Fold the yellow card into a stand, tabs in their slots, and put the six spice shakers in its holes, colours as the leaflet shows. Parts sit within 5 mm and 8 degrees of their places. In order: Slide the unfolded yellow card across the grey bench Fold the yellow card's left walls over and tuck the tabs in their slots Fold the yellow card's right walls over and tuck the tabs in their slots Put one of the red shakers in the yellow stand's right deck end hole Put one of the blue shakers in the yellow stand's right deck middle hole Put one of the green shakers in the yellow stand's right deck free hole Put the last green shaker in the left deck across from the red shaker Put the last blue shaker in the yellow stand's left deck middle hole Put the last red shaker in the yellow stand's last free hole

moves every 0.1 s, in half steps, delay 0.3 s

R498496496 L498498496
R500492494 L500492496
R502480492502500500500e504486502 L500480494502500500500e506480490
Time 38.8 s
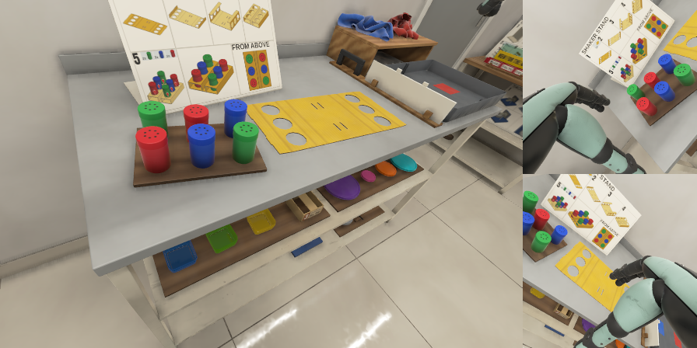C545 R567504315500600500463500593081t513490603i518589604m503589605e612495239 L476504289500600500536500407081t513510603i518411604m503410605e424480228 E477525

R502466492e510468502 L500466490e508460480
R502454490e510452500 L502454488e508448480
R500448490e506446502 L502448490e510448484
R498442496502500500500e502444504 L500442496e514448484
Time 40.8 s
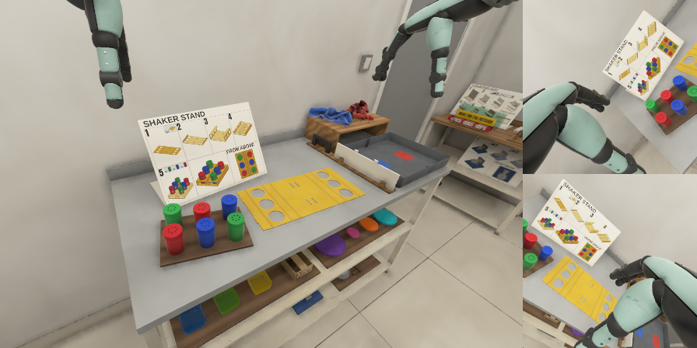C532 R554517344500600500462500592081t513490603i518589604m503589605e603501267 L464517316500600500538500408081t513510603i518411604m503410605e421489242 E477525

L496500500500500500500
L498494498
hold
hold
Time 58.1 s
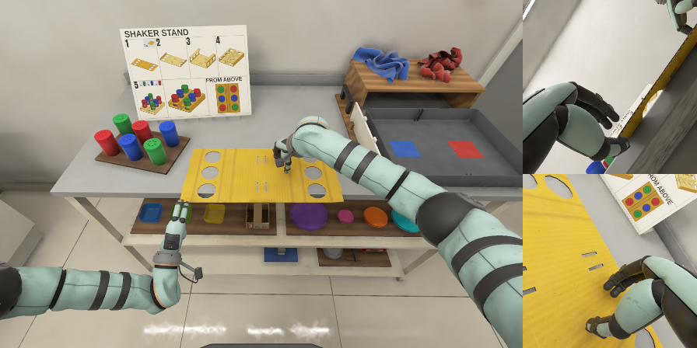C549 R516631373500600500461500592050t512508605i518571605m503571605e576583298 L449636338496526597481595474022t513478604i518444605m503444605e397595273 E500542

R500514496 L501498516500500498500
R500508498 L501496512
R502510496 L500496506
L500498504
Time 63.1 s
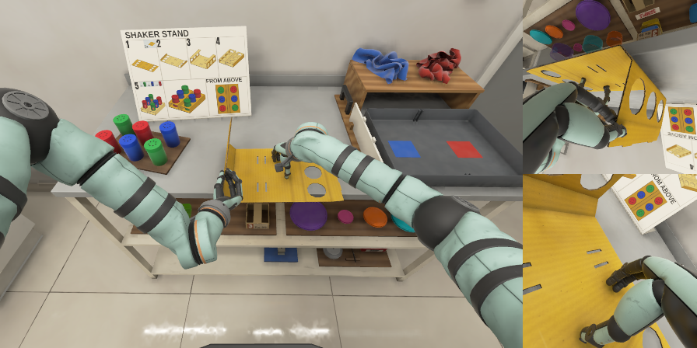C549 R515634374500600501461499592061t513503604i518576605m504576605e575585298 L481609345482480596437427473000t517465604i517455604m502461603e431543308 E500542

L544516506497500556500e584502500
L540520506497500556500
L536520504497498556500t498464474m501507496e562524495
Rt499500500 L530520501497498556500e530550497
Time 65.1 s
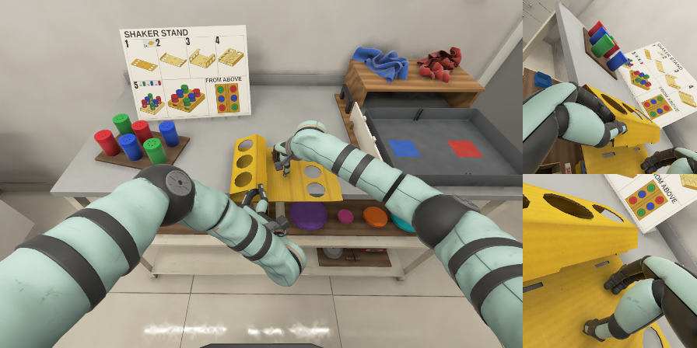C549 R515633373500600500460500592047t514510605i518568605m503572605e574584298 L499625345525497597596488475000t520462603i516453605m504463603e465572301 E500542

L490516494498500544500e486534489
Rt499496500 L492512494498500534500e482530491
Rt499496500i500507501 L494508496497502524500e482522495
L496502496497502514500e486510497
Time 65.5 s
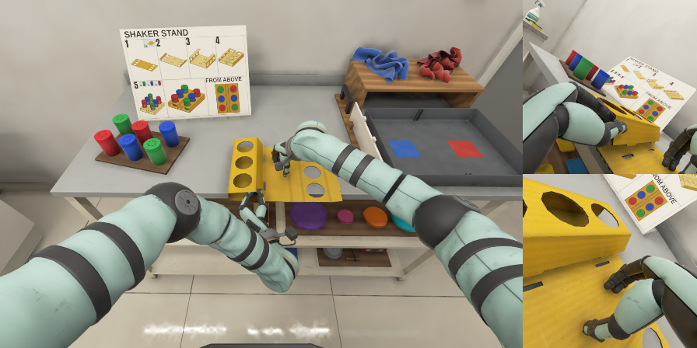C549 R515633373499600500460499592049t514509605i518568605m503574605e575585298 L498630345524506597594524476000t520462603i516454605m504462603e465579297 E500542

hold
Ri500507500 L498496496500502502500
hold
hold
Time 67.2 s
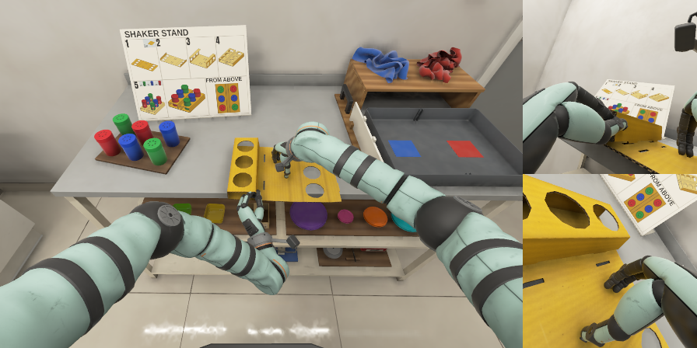C549 R515633373499600501460498592057t513504605i518570606m503576605e576585298 L496630346520514597579557476000t523460602i516454605m504464602e457587296 E500542

Rt499499499 L494496496
Ri500503499 L488496495
Ri501493501 L490496496e484504499
Rt498501500i501491501m500501502 L496498496e488506497
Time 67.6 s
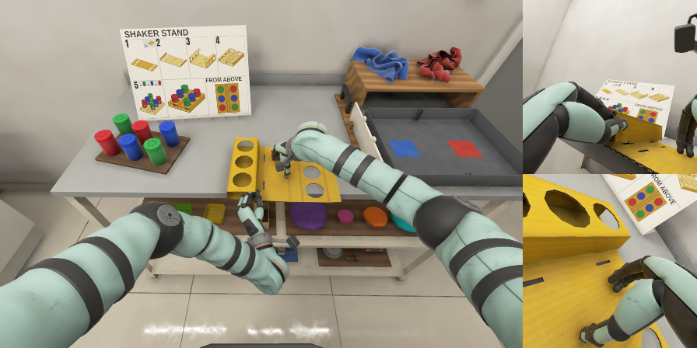C549 R515633374500600501460499592065t514502604i517585604m504575604e575585298 L496631345520514597579557476000t523460602i516454604m504464602e456587296 E500542

Ri501492501m500502502
Rt498502501i500492501m500502502 L498498496
Rt498502501i500493501m500502502
Ri500493501
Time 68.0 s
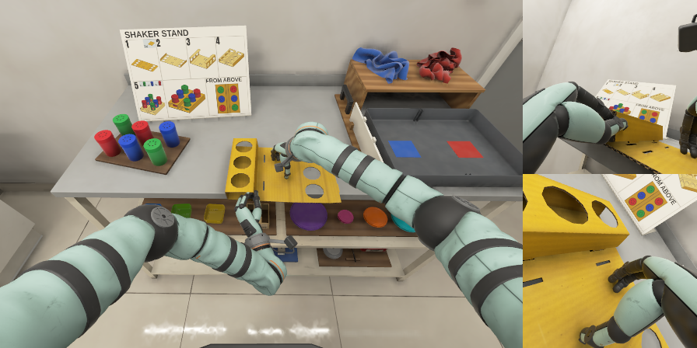C549 R515633374500600501460499592063t513502604i518580604m504575604e575585297 L495631345519515597578557476000t523460602i516454604m504464602e454588295 E500542

Ri500494501m499503502
Rt498502500i500494501 L498492496
hold
Rt498502500m499504502 Le490502502
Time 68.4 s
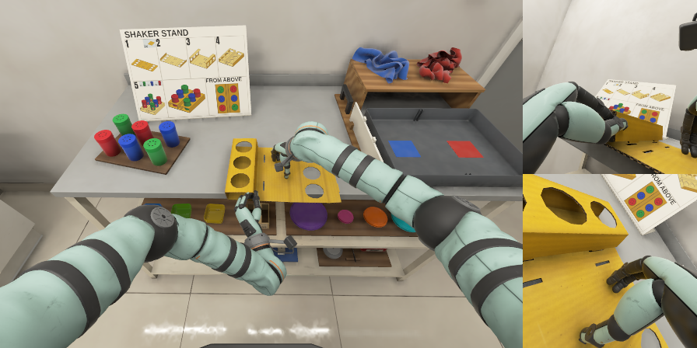C549 R515633374500600501460499592061t513502605i518577605m504574605e575585297 L495631345520514597578557476000t523460602i516454604m504464602e454588295 E500542

Ri500494500 L498498496
Rt499502500m499505502 L498498496
hold
Rm499505501
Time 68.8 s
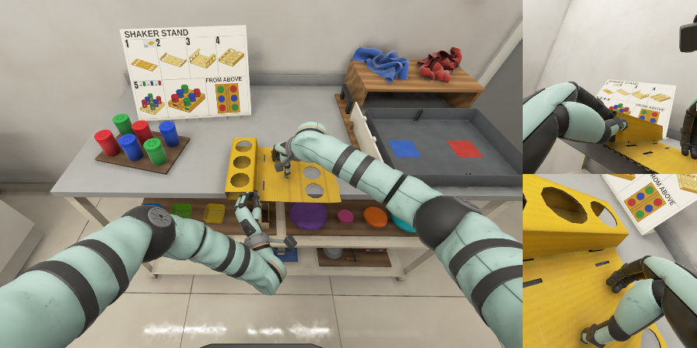C549 R515633374499600502460498592059t512503605i518575606m504574605e575585297 L495631345520514597579557476000t523460602i516455605m504464602e453589295 E500542

Ri501498500m499506501
Rt500501500i501499500
Ri501500500 L498502496
Rm499506501 L496506496e496506496
Ri500501500 L496506496e494508496
Ri500502500m499506501 L498504496e496506498
Rt501499500i499502500 L498504496e498504498
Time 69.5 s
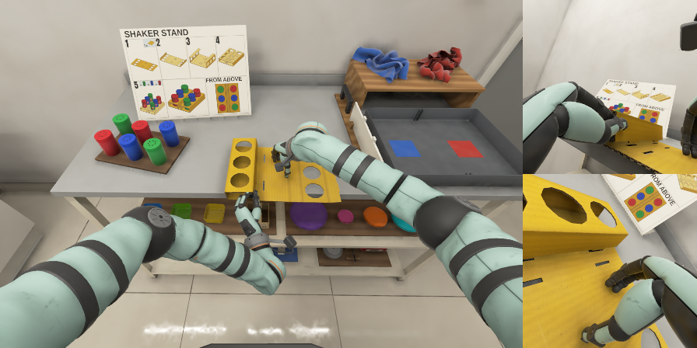C549 R515633373500600501460499592057t512504605i518573605m504575605e575585298 L495631345520514597578557476000t523460602i516454605m504464602e453590295 E500542

L498506498e498504496
Ri500501500
Ri500501500
Rt501497500
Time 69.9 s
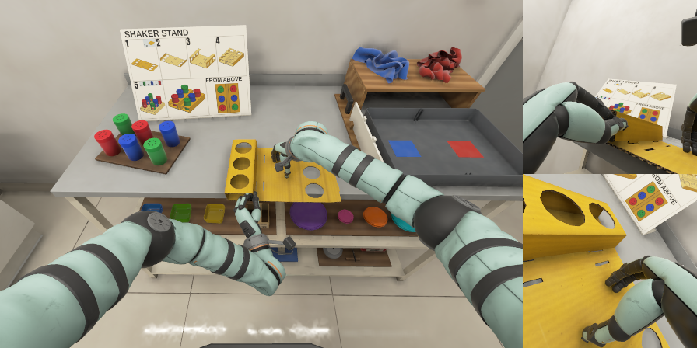C549 R515633374500600501460499592058t512505605i518575605m504576605e575585298 L495633346520514597578557476000t523460602i516454605m504463602e452592294 E500542

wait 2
L498500498
Rt502496500 L498496498
L498492498e488502501
L500492498e486504499
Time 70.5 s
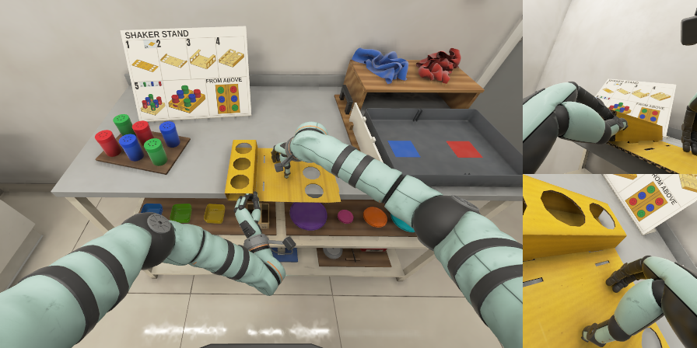C549 R515634374500600501460499592058t512505605i518575605m504576605e574585298 L495633346520514597578557476000t523460602i516454605m503463602e452592294 E500542

Rt502497499 L500496496e492504498
L500500494e496504498
Rt501497499m498507501 Le498502498
hold
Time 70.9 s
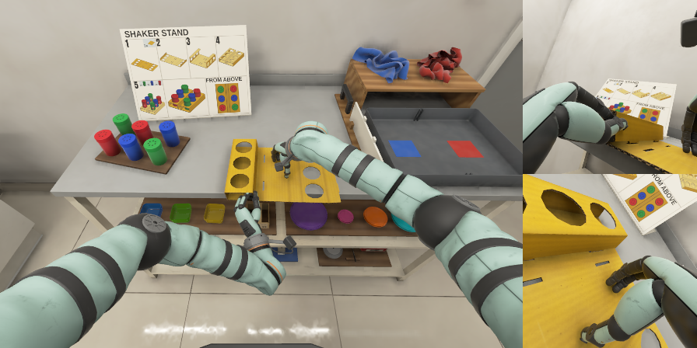C549 R515633374500600501460499592060t513503605i518575605m504575605e575585298 L495632345519515597578557476000t523460602i516454605m504464601e451593293 E500542

hold
hold
Rt500500501m498507501
L498498496
Rt500501501m498508501 L496500496e492506498
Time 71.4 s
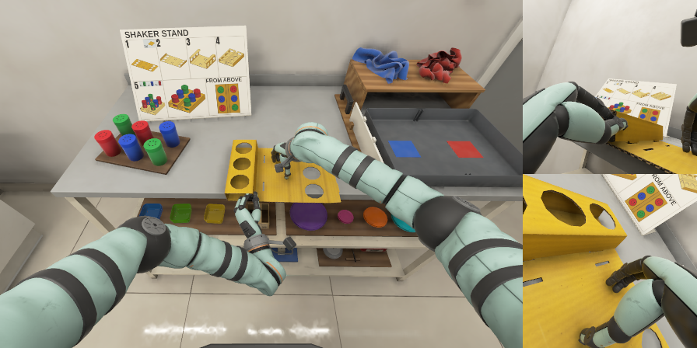C549 R515634373500600501460499592062t513501604i518575605m503575605e575585297 L495632345520515597578557476000t523460602i516454605m504464602e450593293 E500542

L498502496e492508496
Rm499507501 L498506496e496508496
Rt499500500 L500510496e500508494
hold
L498510496t497469477i500524485m501506496
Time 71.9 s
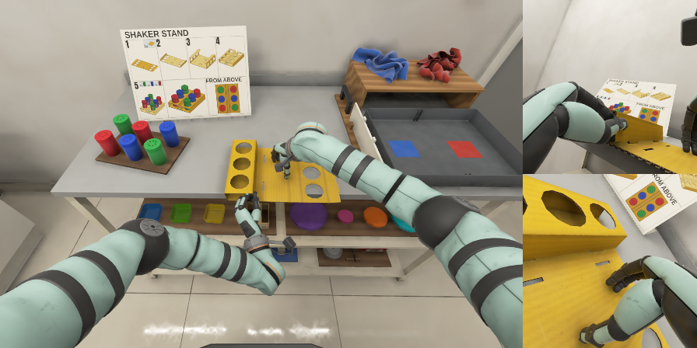C549 R515634374500600501460499592061t513503605i518575605m503576605e575585298 L495633346520514597578557476000t523460602i516454605m504464601e450595292 E500542

hold
hold
Rm499505501
Lt493477482i500521487
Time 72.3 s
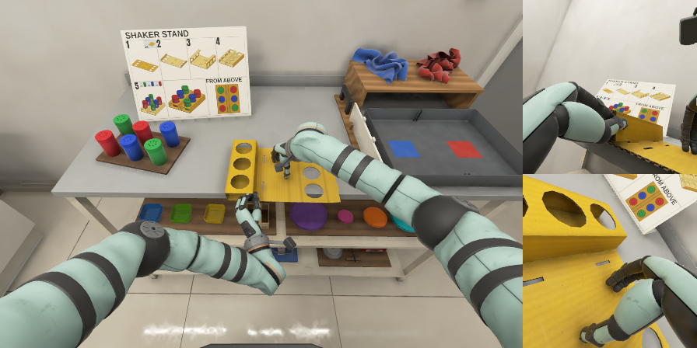C549 R515634374500600501460499592061t513503605i518575605m503577605e574585298 L495633346520514597578558476000t525457601i516455604m504462601e450595293 E500542

Rm500505501 Lt493493494i500508495
Lt493495497i500507496m501508495
Rt498500500
Rt498500499m500504501
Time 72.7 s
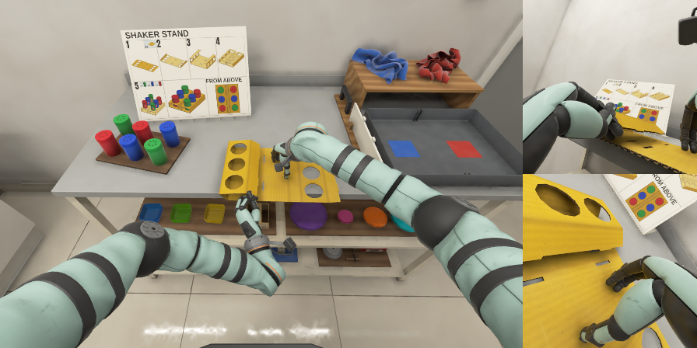C549 R515634374500600501460499592060t513503605i518575605m503577605e574585299 L495633346520514597578558475000t526440590i517468597m504461603e450595293 E500542

Li500508495
Lt492494495
Rt498500500 Lt496495496
L496502502498504498500t494504503i500501500m500502498
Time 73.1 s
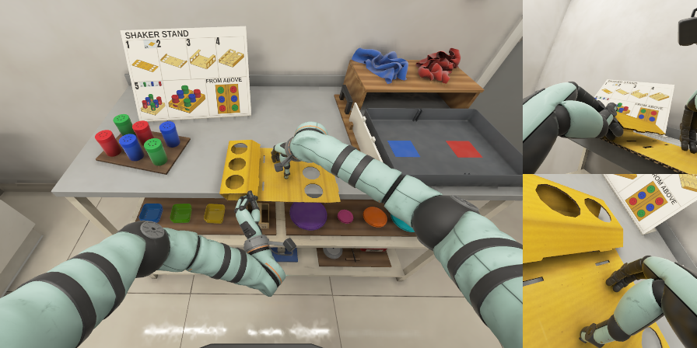C549 R515634374500600501460499592061t513503604i518575605m504577605e574585299 L495633346520514597578558475000t526441591i517467598m504461603e450595293 E500542

Rm499503501 L496498502496508498500t491522511i500487505m500491501
L498496500t490532514i500479507m500488502e484498503
L498494502t489533513i501477507m500484503e488504497
L500494502500502496500m500490502
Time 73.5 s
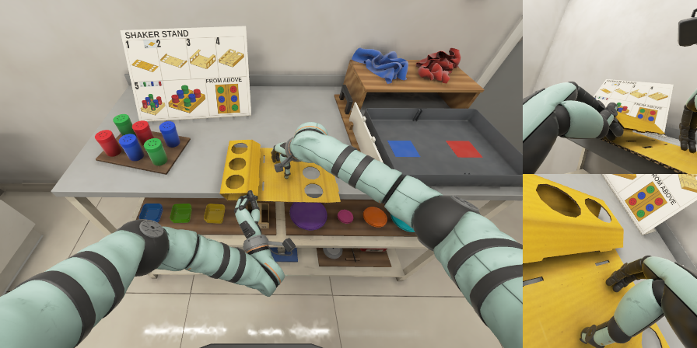C549 R515634374500600501460499592061t513502604i518575605m504576605e574585298 L495633346523515596577558473000t527444592i516466599m503460602e449594293 E500542

L500494502500502494500t487524506i501483504m500495501
Rm501501501 L500494500500500490500t487515502i502490502
Rm501500501 L500494496501500488500t492506500i501498500
L501494482501502488500t498498500i500503500
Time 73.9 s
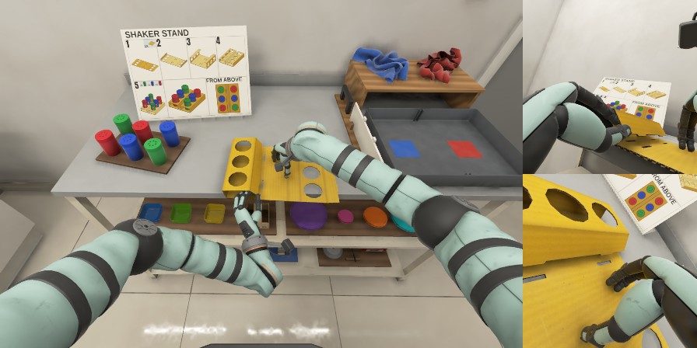C549 R515634374500600501460499592060t513504604i518575605m502578605e575585298 L495632345524516596578556472017t518474605i517444605m503445605e447595293 E500542

L499496470501500484500t500496499i500505499e479528479
Rm501499501 L498494466502500464500e471542467
Rt498499501 L495490468503500442500t501498500
Rm502498501 L495490480503500428500
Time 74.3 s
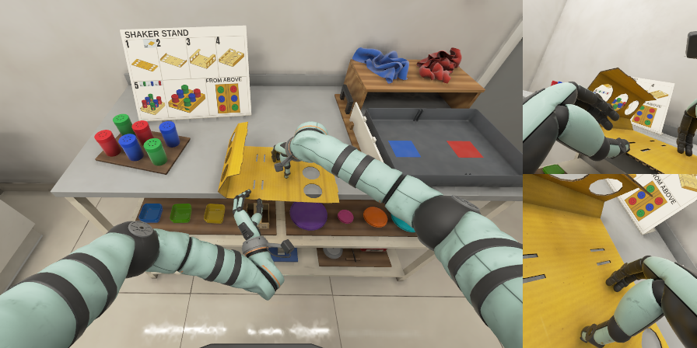C549 R515633374500600501460499592061t513504604i518575605m503578605e575585298 L495631341525514596583548471021t511478605i518443606m503445605e444598290 E500542

Rt498498500 L496490490504500422500
L498490494502500420500
Rm501497501 L498490494501500424500
L498490496501500436500
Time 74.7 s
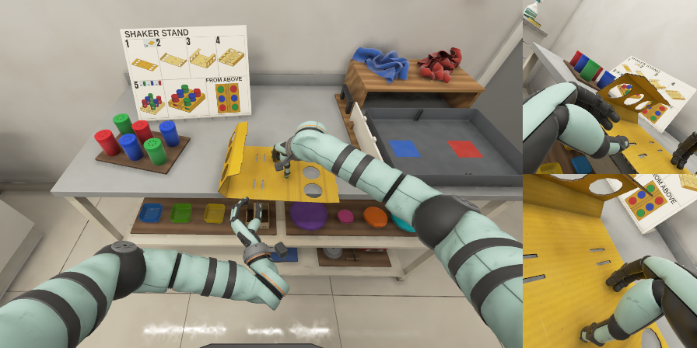C549 R515633374500600500461500592060t513504605i518575605m503578605e575585298 L494629337529500596596501471019t512476605i518445605m503445605e438604285 E500542

Rt497498500 L498492496502500450500
Rm501496501 L498494496502500464500
L500496496501500478500
L502498498500500490500
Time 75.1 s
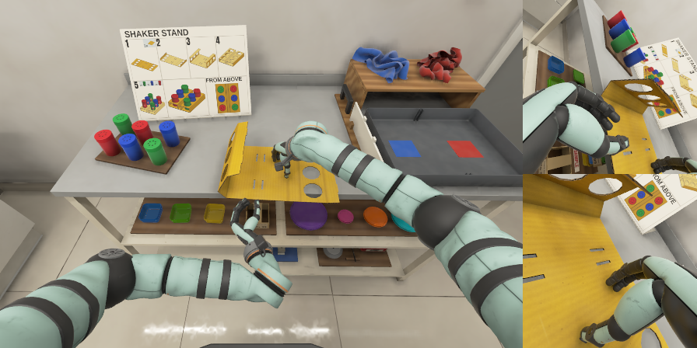C549 R515633374500600501461499592061t513503605i518575605m503577605e575585298 L493627336526488596585455471019t512476605i518445605m503445605e435606283 E500542

Rt497498499m502496500
Rm502495500 L500498500
hold
L498496500500500496500
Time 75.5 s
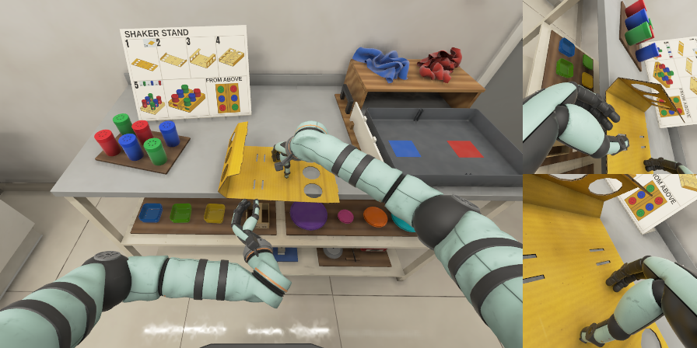C549 R515633374500600501461499592061t513503605i518575605m503577605e575585298 L494626335524485596579446471019t512476605i518445605m503445605e434606282 E500542

L492488502499500478500
Rt497499500 L484480503500500458500e470488507
Rm500495501 L476472503501502438500
L472464505501502424500
L472460505500502418500
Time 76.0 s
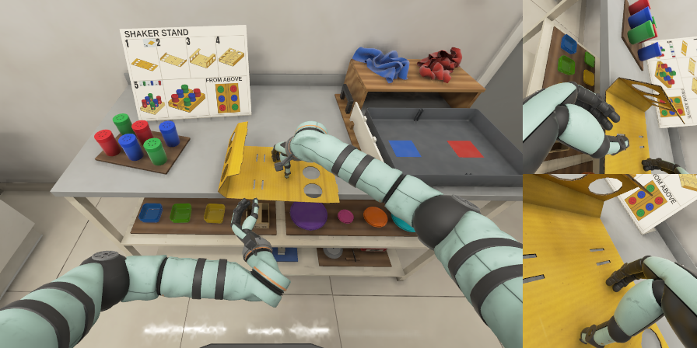C549 R515633374500600501461499592061t513502604i518576605m504576605e575585298 L492625336522483596573437472019t512476605i518445605m503445605e430605283 E500542

L474460505500502420500
Rt498500500 L480466503501502434500
Rm501495501 L486474501500502448500
L488482501502502464500e470482497
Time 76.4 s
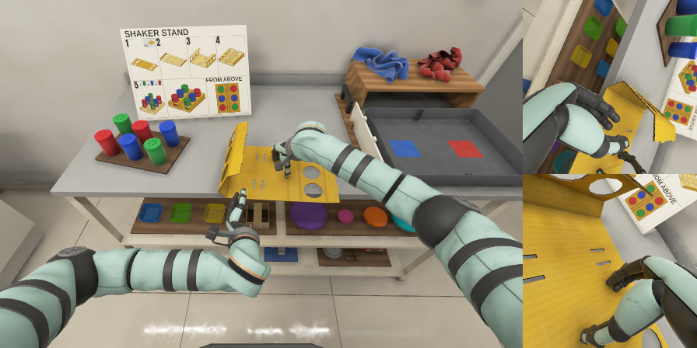C549 R515633374500600501460499592061t512502604i518576605m504576605e575585298 L486617337511476596526407473018t512476605i518445605m503445605e417601282 E500542

L492488502501500478500
L496494500500500490500
hold
L500498500500500500500
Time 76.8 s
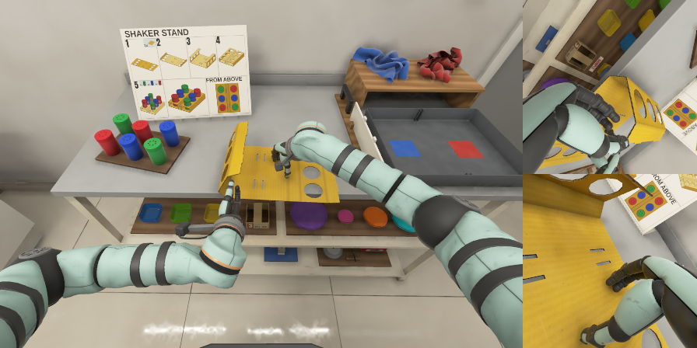C549 R515633374500600501460499592061t512502604i518576605m504576605e575585298 L482612338503474596491404474018t512476605i518445605m503445605e410598281 E500542

Rt499500500m500494501 L502498500
hold
Rt499501500
L502498506500500496500
L505498518500500490500
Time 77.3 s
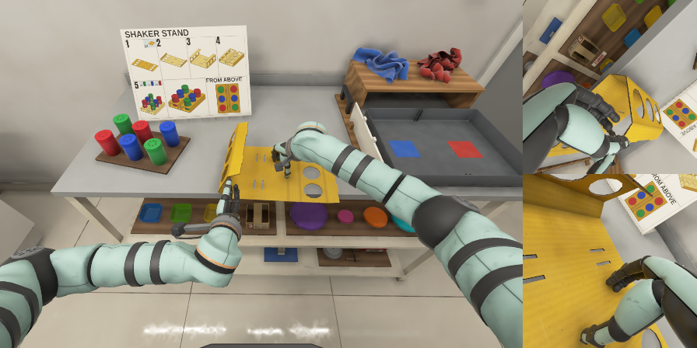C549 R515633374500600501460499592061t512502604i518576605m503576605e575585298 L482612338502474597488404474018t512476605i518445605m503445605e410598281 E500542

Rm501494500 L505498530500500492500
L502496538498500496500
Rt500501500 L502496536
L503498526500500500500
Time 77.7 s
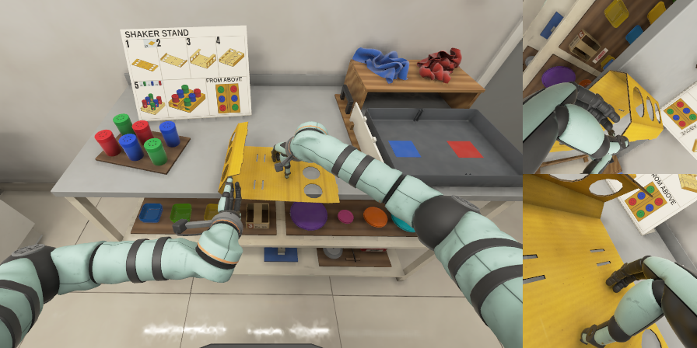C549 R515633374500600501460499592061t512502604i518576605m503576605e575585298 L483612342501474597484405474018t512476605i518445605m503445605e410597282 E500542

L503496514
Rt500502500
L500498500
hold
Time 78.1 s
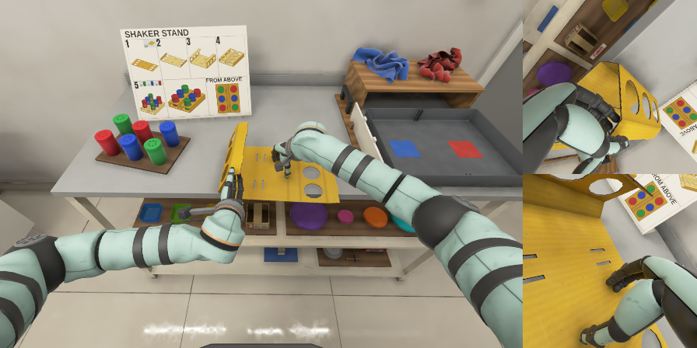C549 R515634374500600501460499592061t512502604i518576605m504576605e575585298 L483612348501474597483405475018t512476605i518445605m503445605e412595285 E500542

Lt500499500m500501500
Lt500494500i500504500m500505500
hold
Rt500503501 Lt500494500i500505500m500505500
Lt500494500i500505500m500505500
Lt500494500i500505500m500505500
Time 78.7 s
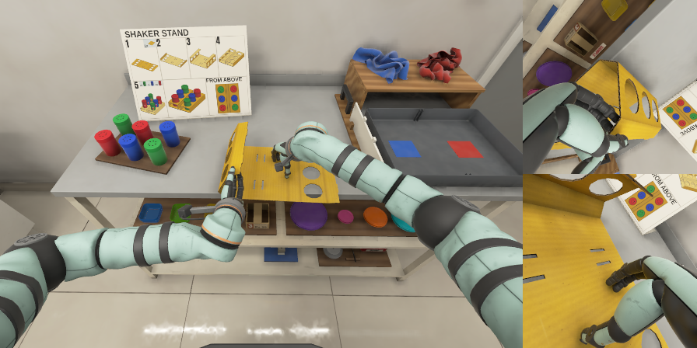C549 R515634374500600501460499592061t512502604i518576605m504576605e575585298 L483612348501474597483405475011t512472605i518448605m503449605e412595285 E500542

Rm500494501 Lt500494500i500505500m500506500
Rt500502500 Li500505500m500505500
Lt501489495i499507497m500503498
Lt504473486i498516492m501507495
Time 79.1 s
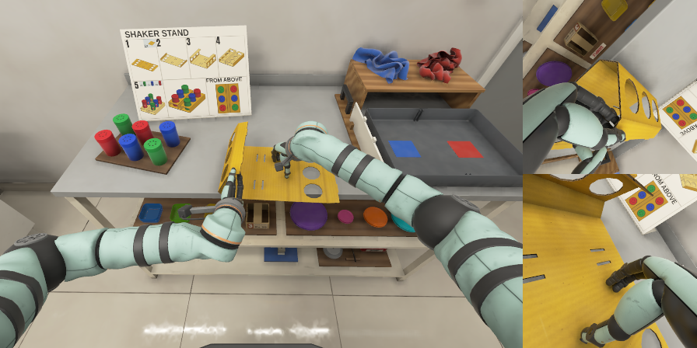C549 R515633374500600500460500592060t512503605i518576605m504576605e575585298 L483612348501474597483405475001t512467605i518452606m503454606e412595285 E500542

Lt506461474i498524485m501512492
L502500500500500508500t506461473i498525484m501513492
L500504498499500518500i498525485
Rt501503500 L500506498501500532500m501513492
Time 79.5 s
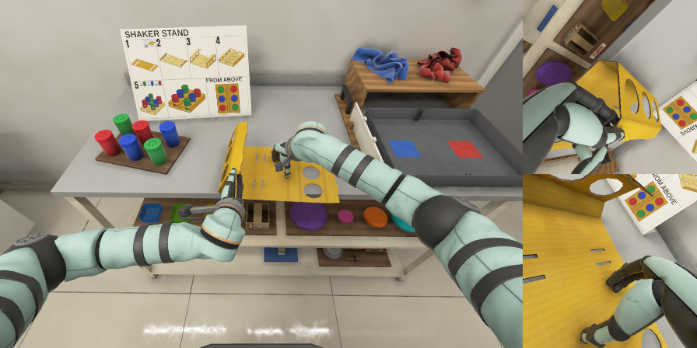C549 R515633374500600501460499592060t512503605i518576605m504575605e575585298 L483612348501474597483405475000t513465604i518455605m504456605e412595285 E500542

L502508498502500544500
L502508498502500548500
L500508498500500550500
Rt501503500m500495500 L500508498502500550500
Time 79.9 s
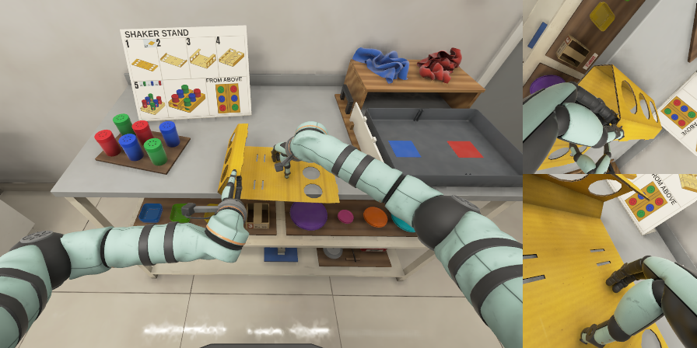C549 R515633374500600501460499592060t512503604i518576605m504575605e575585298 L484613348507474596505404474000t513464604i517455605m503456605e415595286 E500542

L500508498502500550500e521496513
L498508498502500550500
L498508498502500550500
L498508496500500550500
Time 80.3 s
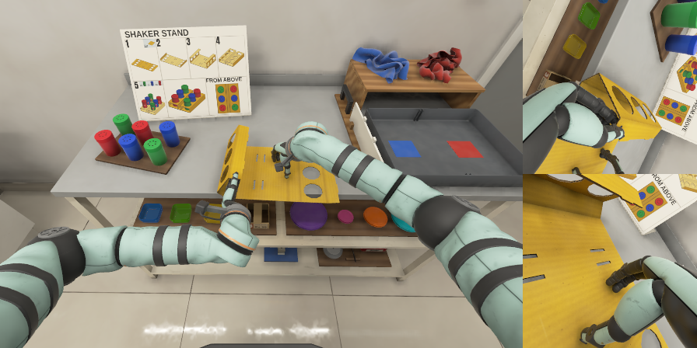C549 R515634374500600501460499592060t513503604i518576605m504575605e575585298 L484616348517477596541413472000t513464604i517455605m503456604e419594289 E500542

L496510496500500548500
Rm499495501 L494508498502500544500
Rt501504500 L494506498502500540500
L496504498501500532500
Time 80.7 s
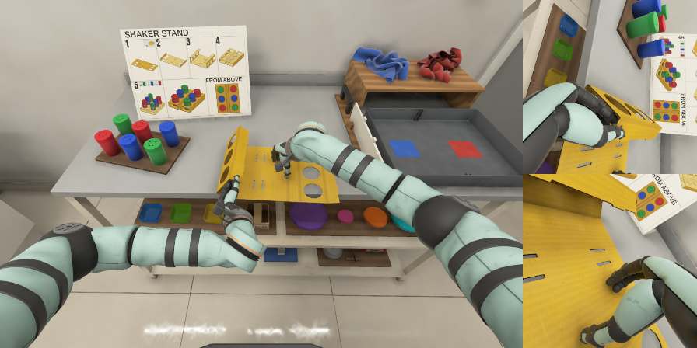C549 R515634374500600501460499592060t513502604i518576605m504575605e575585298 L484618348524483595570435470000t514464604i517455605m503457604e423595290 E500542

Rm499496501 L496502496499500524500t503461473i499525485m501510494
L494500496499500516500
hold
Rt499504501 Lt500462473m501508496
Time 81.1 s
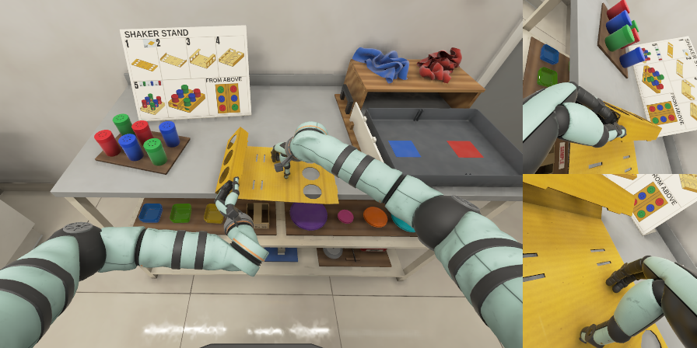C549 R515634373500600501460499592060t514503604i518576605m504575605e575585298 L483620348528487595583454470000t517464604i517455605m503459603e425595290 E500542

Rm499497501
hold
L502500498500502506500
R504514498 L508504498501502516500t499462473
R504516498m499498501 L514508499501502530500
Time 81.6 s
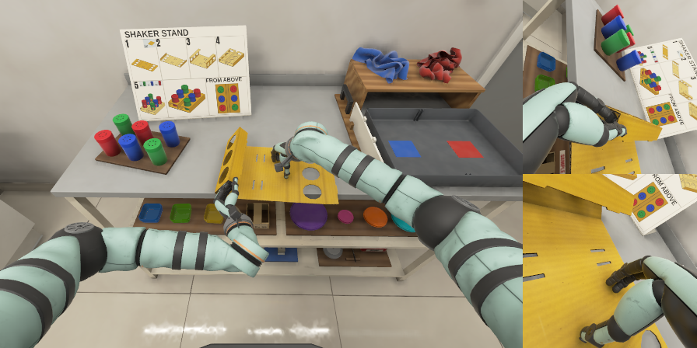C549 R515633373500600501460499592059t513503605i518576605m504575605e575585298 L483620348528488595585456470000t517464604i517455605m502460603e425595290 E500542

R504518498t499503500 L518514497500504540500
L520518497500504546500t498462473i499526484
Rt499503500 L520518499500504548500e532496511
L520518499500502548500e534496510
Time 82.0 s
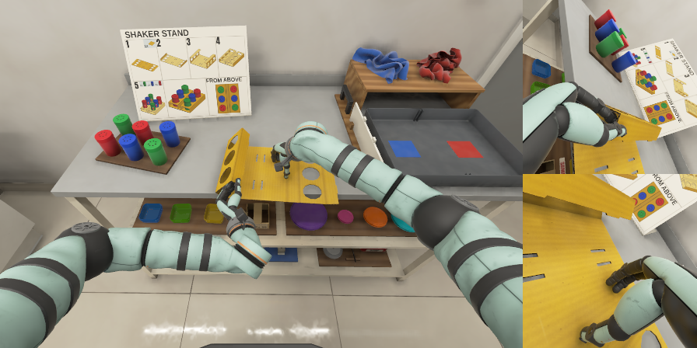C549 R515634374500600501460499592059t513503605i518576605m503575605e574585298 L486621348530491595590471469000t517464604i517455605m502460603e429596291 E500542

Rm500499501 L518520499500502548500t497462473
Rt498504500 L516520499500502544500
Rm500500501 L512518501500502538500
R504518496 L508514500499502530500
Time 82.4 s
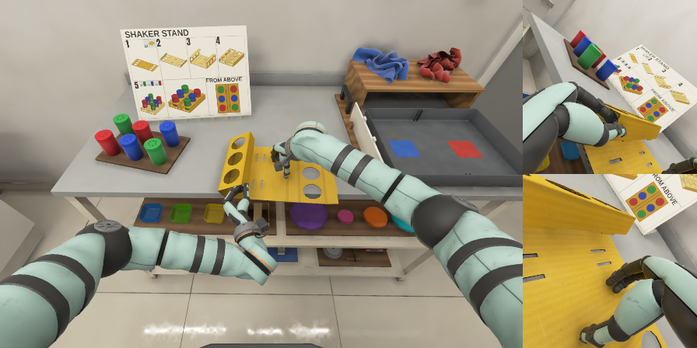C549 R515634374500600501460499592060t513503605i518576605m503574605e574585298 L490626348532500595595505468000t516464604i517455605m502460603e437596292 E500542

L506508500499502522500
Rm500500502 L504502500499502514500t496462472
hold
Rm500501502
